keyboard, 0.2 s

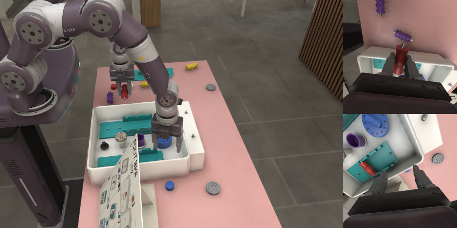R -13 705 645, -1 100 0, 98 1 -22, 70. L -198 708 960, 0 100 1, 100 0 10, 30. Base. Camera 1637, 0 66 75, 100 0 0

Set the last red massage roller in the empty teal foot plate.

R> d23 f2 s13 e4 L> d3 f1 s28 q1 x5
